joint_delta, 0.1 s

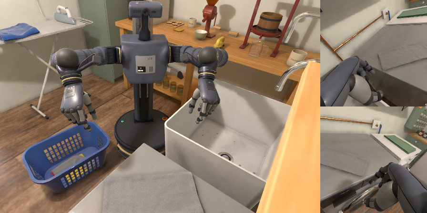R joints 108 36 -81 60 85 -69 40, 725 -236 1012, 12 33 -94, 99 -14 8, 30, tips 15 16 125, 15 78 125, 6 43 74, -10 40 66, -22 39 59. L joints 108 26 -82 62 79 -70 52, 725 125 1013, 13 -32 -94, -99 -14 -9, 30, tips 15 -16 124, 15 -78 126, 6 -44 74, -10 -40 66, -21 -39 60. Torso joints 463. Camera 1228 -97 1470, -77 14 -62, 15 99 4

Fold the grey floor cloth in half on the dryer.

done
